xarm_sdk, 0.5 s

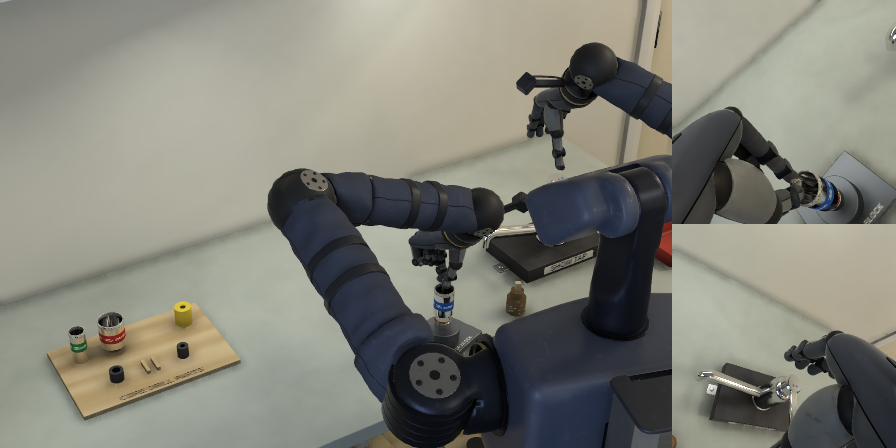R 640 -160 1171, 0 0 -100, 100 0 0, 96, tips 15 -12 123, 21 106 124, 4 106 125, -13 107 122, -28 104 102. L 541 52 1002, 2 0 -100, -95 -31 -2, 0, tips 16 -34 124, 17 -51 125, 6 -45 63, -11 -43 56, -22 -42 51. Camera -918 562 2101, 82 -19 -54, -23 -97 -1
right.set_servo_cartesian([639.9, -160.3, 1170.6, -180.0, 0.0, 90.0])
right.set_gripper_position(850)
right.move_thumb(15.0, -12.0, 123.1)
right.move_index(21.1, 105.6, 124.2)
right.move_middle(4.0, 106.2, 125.3)
right.move_ring(-12.5, 106.7, 121.6)
right.move_little(-28.1, 104.4, 102.2)
left.set_servo_cartesian([541.0, 51.7, 1001.9, -178.8, -0.1, -72.0])
left.set_gripper_position(0)
left.move_thumb(16.1, -33.8, 124.3)
left.move_index(17.3, -50.8, 125.4)
left.move_middle(6.1, -44.9, 62.9)
left.move_ring(-10.5, -43.1, 55.8)
left.move_little(-22.1, -41.8, 51.1)

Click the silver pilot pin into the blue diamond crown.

right.set_servo_cartesian([640.0, -160.5, 1170.7, -180.0, 0.0, 90.0])
right.move_thumb(14.9, -11.9, 123.1)
left.set_servo_cartesian([541.4, 51.6, 993.4, -178.8, -0.1, -72.0])
left.set_gripper_position(4)
left.move_thumb(18.9, -60.2, 114.1)
left.move_index(20.5, -30.9, 115.8)
left.move_middle(6.6, -44.9, 62.9)
left.move_ring(-10.4, -42.9, 55.5)
left.move_little(-21.5, -41.2, 51.2)
